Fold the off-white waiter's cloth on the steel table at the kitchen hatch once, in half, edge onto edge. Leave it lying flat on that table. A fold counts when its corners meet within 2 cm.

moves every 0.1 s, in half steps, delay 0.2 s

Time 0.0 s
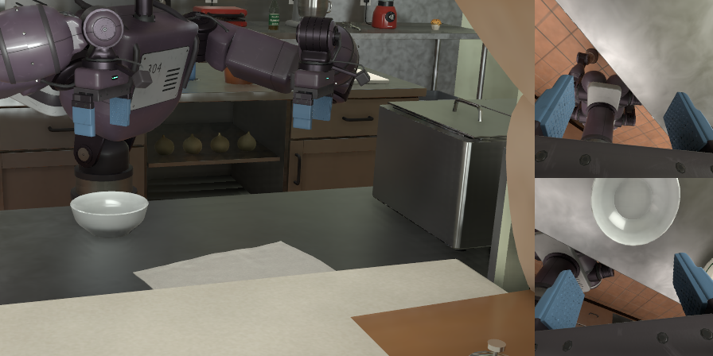C516 R431584614500600500457500410094e349560594 L529589670500600500456500410094e545578747

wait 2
R502500498
R504502496500502500500
R506502494502502498500e504510498
R510504492502504498500e506518494
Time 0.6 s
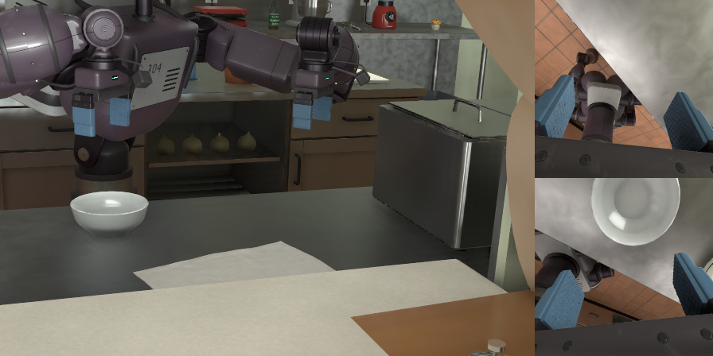C516 R431584614500600500457500410094e349559594 L529589670500600500456500410094e545578747

R512506490502506498500e508514494
R514506488504506496500e508516496
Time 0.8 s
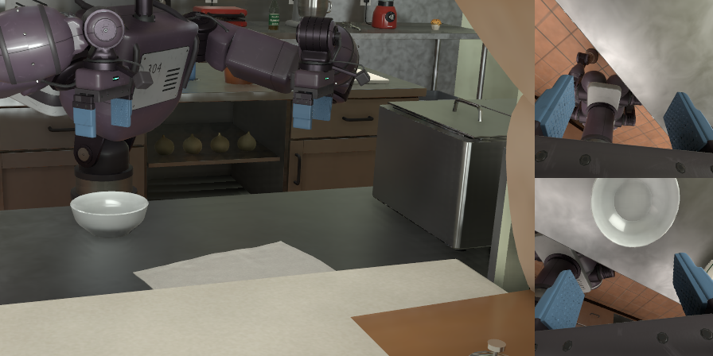C516 R432584613501600500456501410094e350561593 L529589670500600500456500410094e545578747

R518506486504506496500e510516494
R520508484504506496500e516520492
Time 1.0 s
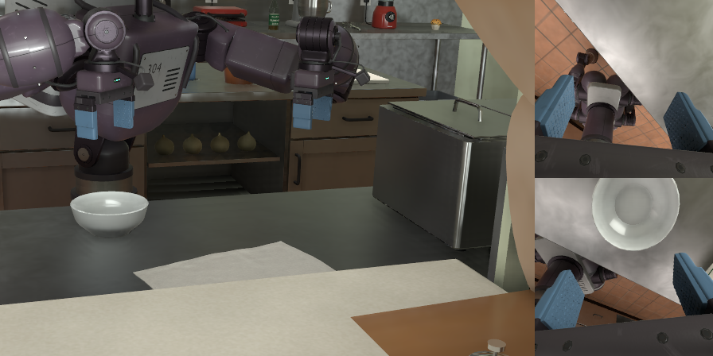C516 R433585612502600501453502412094e351563593 L529589670500600500456500410094e545578747

R524510482504506496500e518524490
R526510482506508496500e520524490 Le498498500
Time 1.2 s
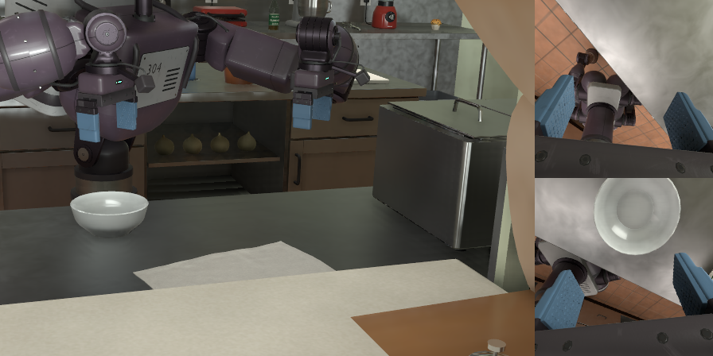C516 R435585610503600503451504413094e352565592 L529589670500600500456500410094e545579747

R528512480506508496500e524524490
R534514478506508496500e526530488
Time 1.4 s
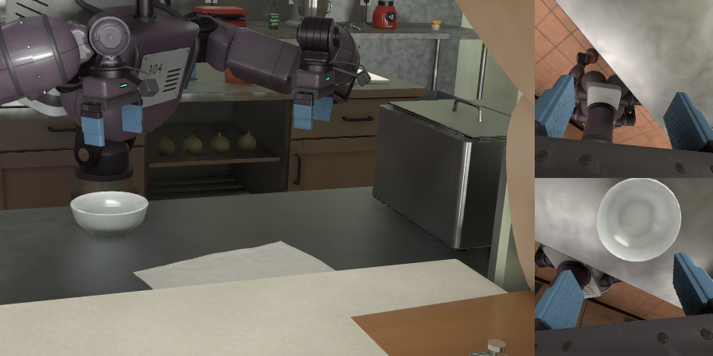C516 R438586608505600504449506414094e355567591 L529589670500600500456500410094e545578747

R534516480504508498500e530530486
R536516480506510498500e532528488
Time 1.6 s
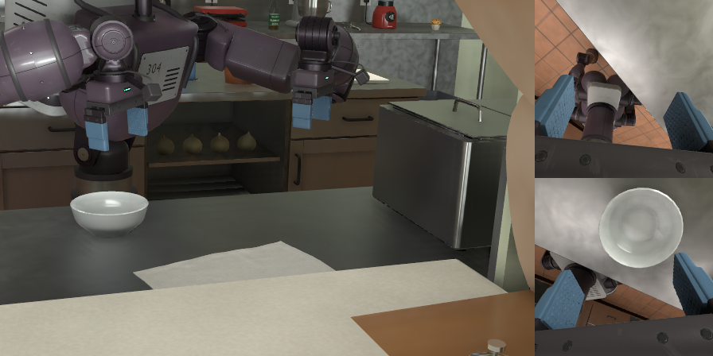C516 R441587606506600507447509416094e357570589 L529589670500600500456500410094e545578747

R542514478506510496500e536524488
R540516482504508498500e540524486
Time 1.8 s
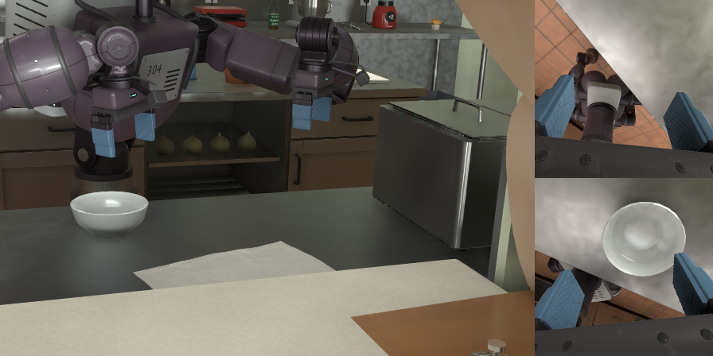C516 R445590604507599508444511418094e361573588 L529589670500600501456500410094e545579747

R546522482504508500500e544526486
R552520480504508500500e546522486
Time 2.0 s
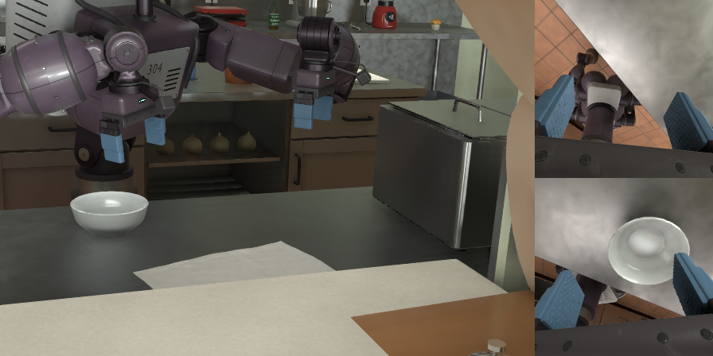C516 R449591601509599510441514420094e365576586 L528588670500600500456500410094e545578747

R548516484504506500500e546520486
R548516486502506500500e550518488
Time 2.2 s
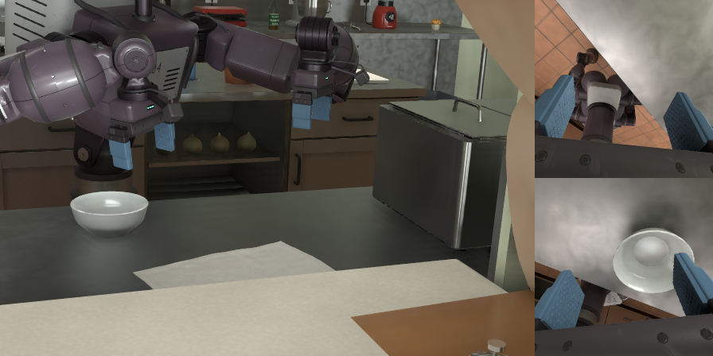C516 R455593599509599512439515422094e370578585 L529589669500600501456500410094e545578747

R554518485502506500500e550514488
R554518487502506502500e552512488
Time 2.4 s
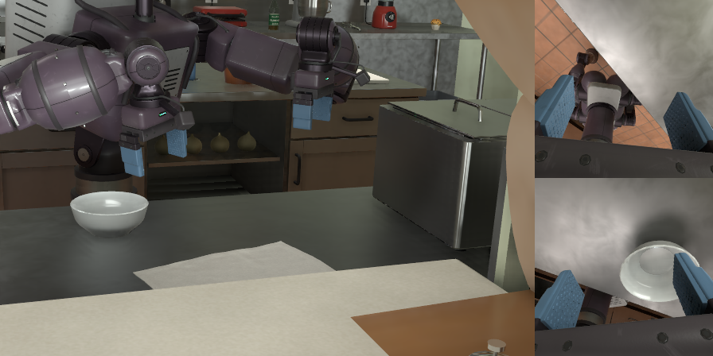C516 R460595597509599513437516424094e376580583 L529589670500600500456500410094e545578747

R554516489500506502500e554510489
R552512492498506502500
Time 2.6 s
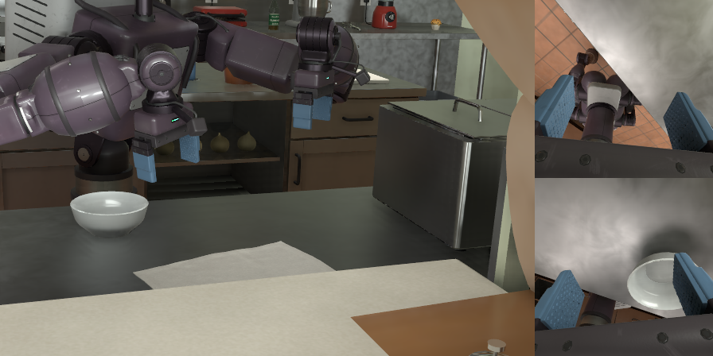C516 R466597596508599514435516426094e382581582 L529589670500600500456500410094e545579747

R550512494498504502500
R550512492498504504500e552498492
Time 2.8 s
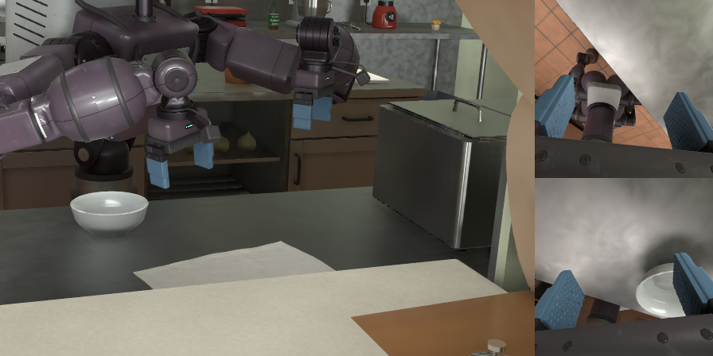C516 R472598595508599513433515427094e388582581 L529589670500600500456500410094e545578747

R550510492496504504500e550492492
R548506496494504502500e548492494
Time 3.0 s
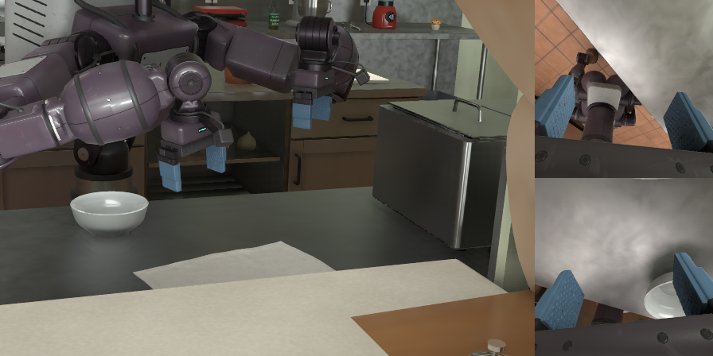C516 R477600594507599512432514428094e393582580 L529589670500600500456500410094e545578747

R544504498494504502500e546492496
R540504496494504504500e542490496
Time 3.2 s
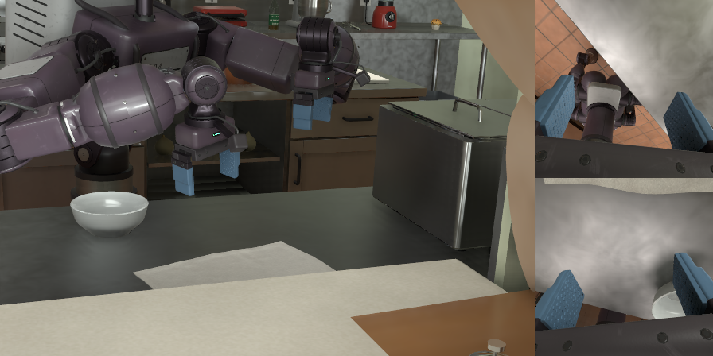C516 R482601593505599511430511429094e399581579 L529589670500600501456500410094e545578747

R538502496494502504500e540488498
R536500496494502502500e536488498
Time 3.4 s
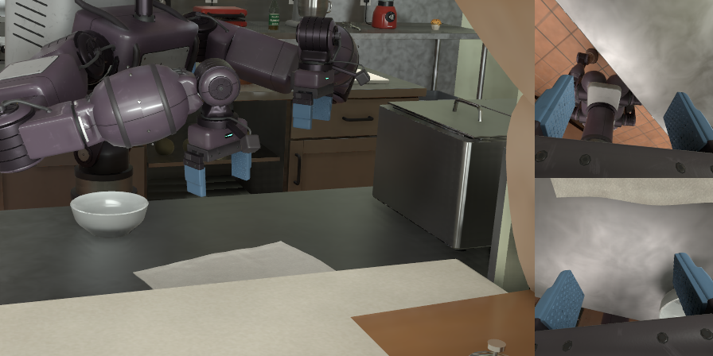C516 R487601593504600508429509430094e404580579 L529589670500600500456500410094e545578747

R530498496494502502500e532488498
R526502496494502502500e528488500
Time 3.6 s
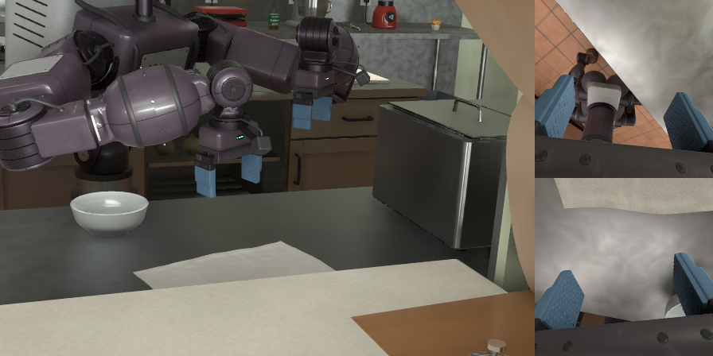C516 R491601592502600506428506431094e408578579 L529589670500600500456500410094e545578747

R526500496494502502500e524488500
R520498498496502502500e522490500
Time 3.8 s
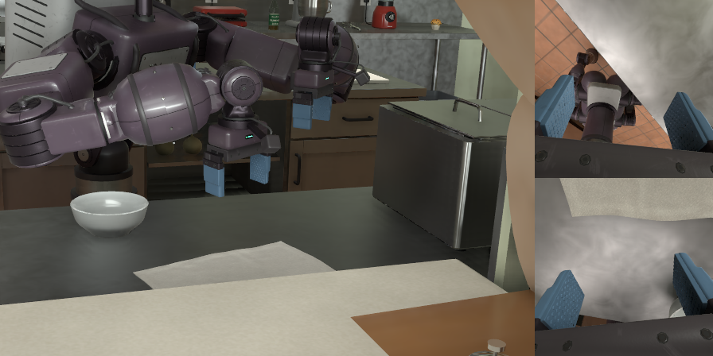C516 R494601592501600504428504431094e411577578 L529589670500600500456500410094e545578747

R516498500496502502500e518492500
R514500498e512494500
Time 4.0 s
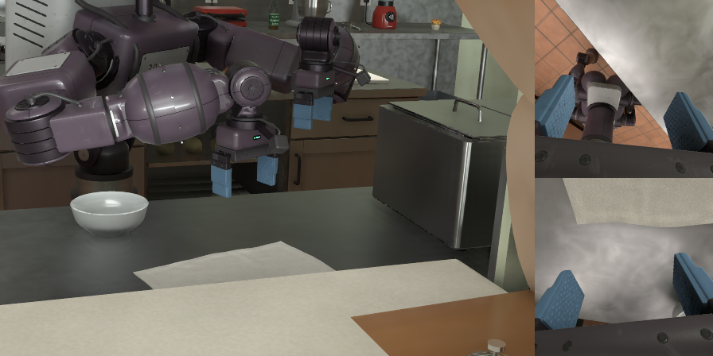C516 R497601591501600502427502432094e414576578 L529589670500600500456500410094e545578747

R508498498e508496500
R504498498e504496500
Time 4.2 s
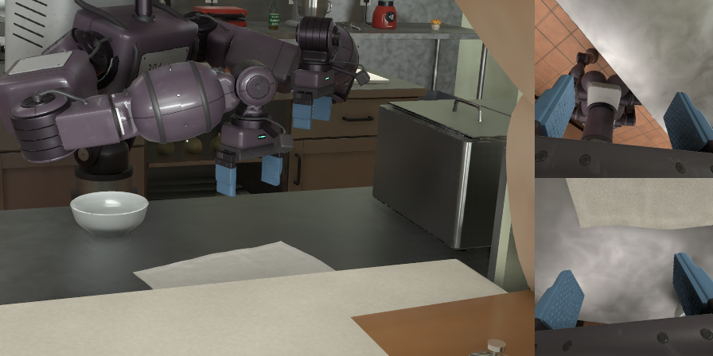C516 R498601591500600501427500432094e415575578 L529589670500600500456500410094e545578747

R502500500498500500500
hold
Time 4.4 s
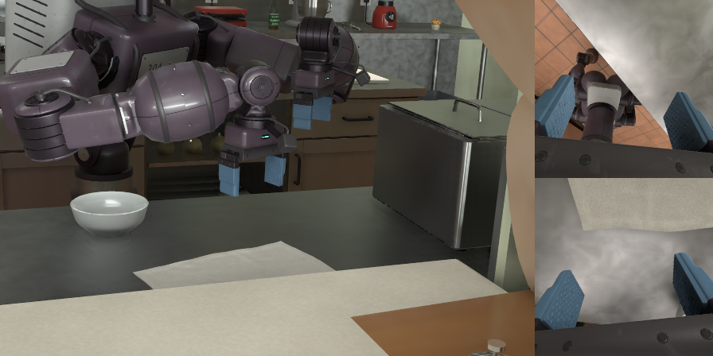C516 R499601591500600501426500432094e416575578 L529589670500600500456500410094e545578747

hold
hold
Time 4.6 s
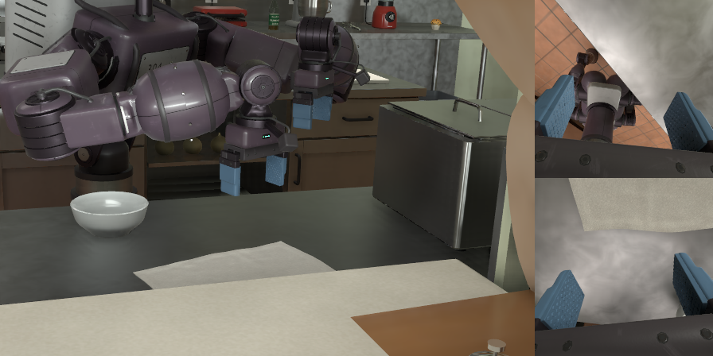C516 R499601591500600500426500432094e416575578 L529589670500600500456500410094e545578747

R520516492500504500460e514492500
R544532484500506500460e534498504
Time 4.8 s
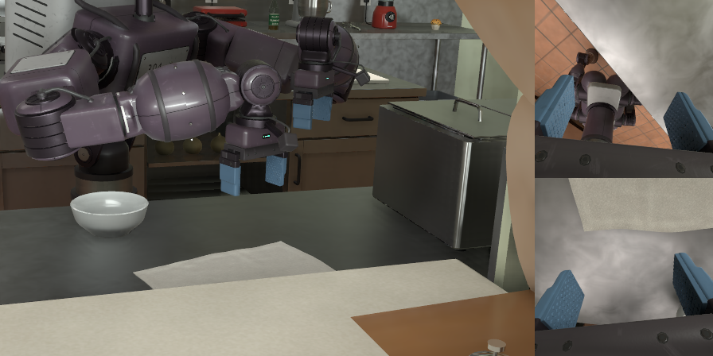C516 R499601591500600500426500432094e416575578 L529589670500600500456500410094e545578747

R566548477500510500460
R576556475500512500500
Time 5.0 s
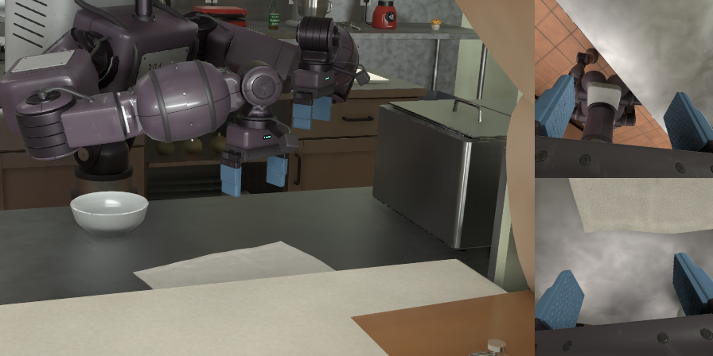C516 R502603590500600500425500434094e420574579 L529589670500600500456500410094e545578747

R572552475500510500500
R562544479500508498460
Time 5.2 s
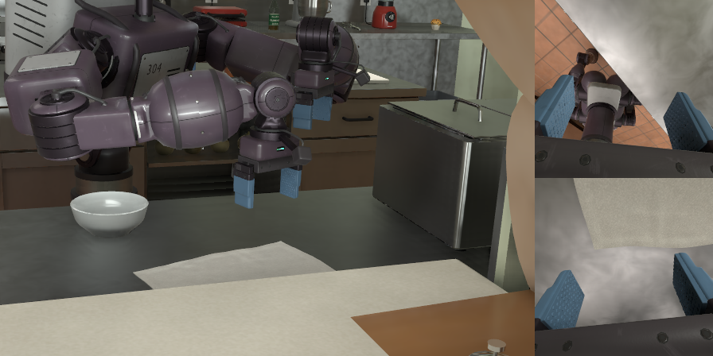C516 R510609587499600500423500437086e427578581 L529589670500600500456500410094e545578747

R548534484498506498468
R534524490498504498500
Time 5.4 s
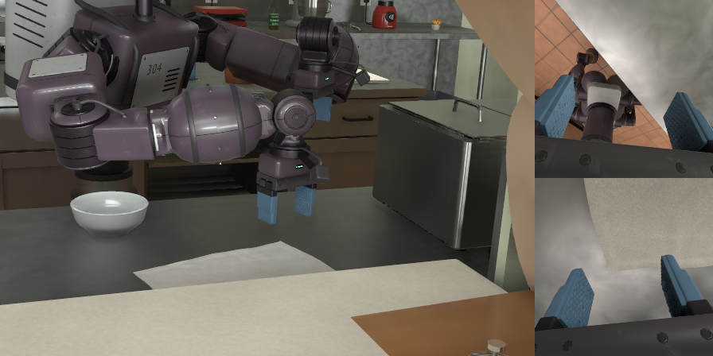C516 R517614584499600501420500439057e433580583 L529589670500600500456500410094e545578747

R518512494
hold
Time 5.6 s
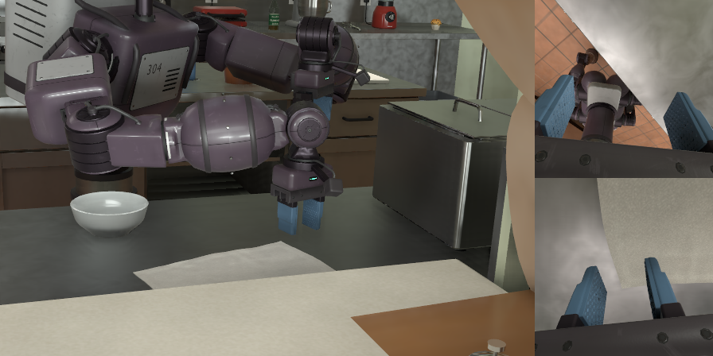C516 R522618583500600500419500441032e437582584 L529589670500600500456500410094e545578747

R500500500
hold
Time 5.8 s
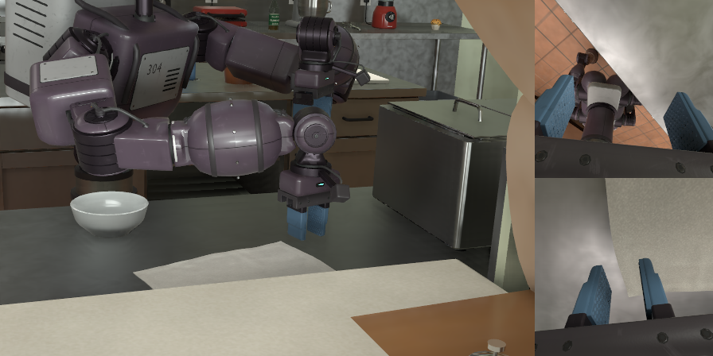C516 R523619582500600500419500442032e437582585 L529589670500600500456500410094e545578747

R502502498
R508512488
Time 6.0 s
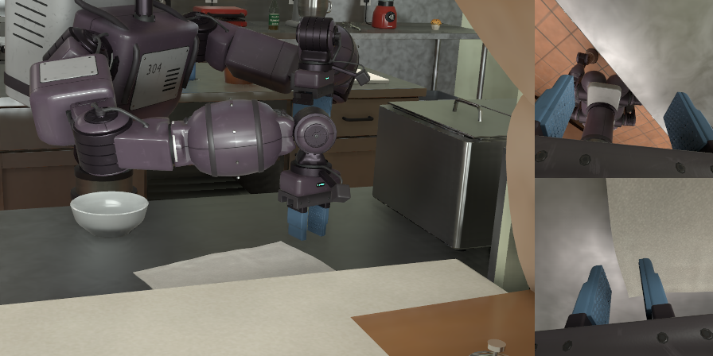C516 R523619582500600500419500442032e437582585 L529589670500600500456500410094e545578747

R514522480
R518530478
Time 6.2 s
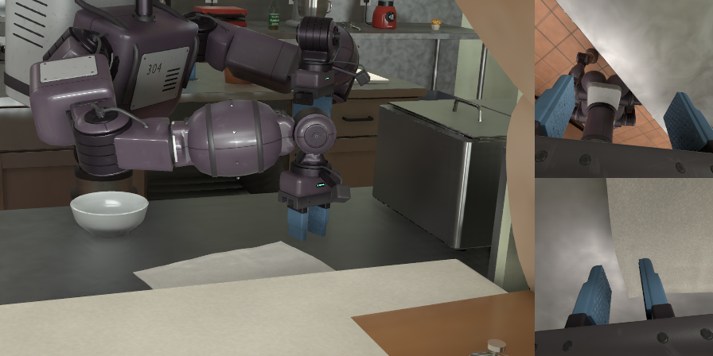C516 R524619582500600500419500441032e438582585 L529589670500600500456500410094e545578747

R516532480
R510530486
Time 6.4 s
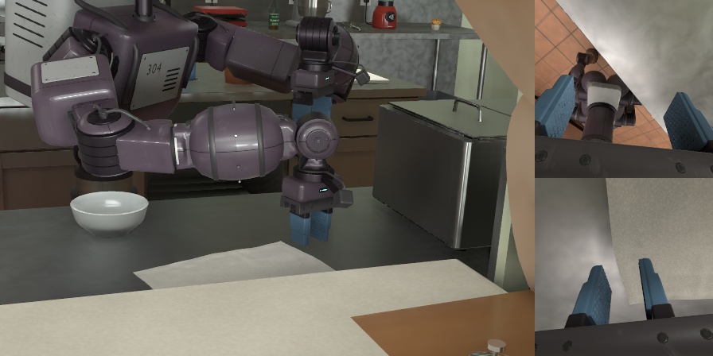C516 R525622579500600500419500442032e440583586 L529589670500600500456500410094e545578747

R504526492
R502524496
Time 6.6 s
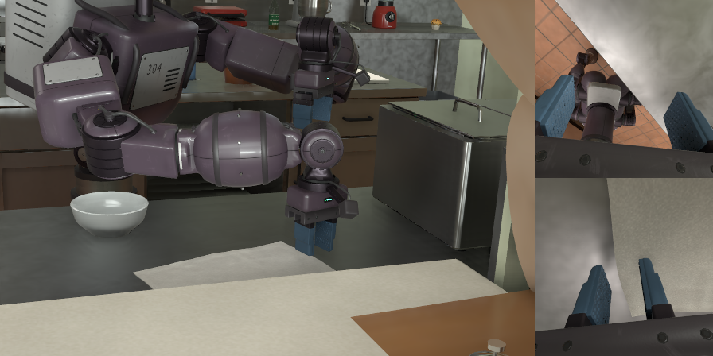C516 R527626577500600500419500442032e441584587 L529589670500600500456500410094e545578747

R500522500
R500520500
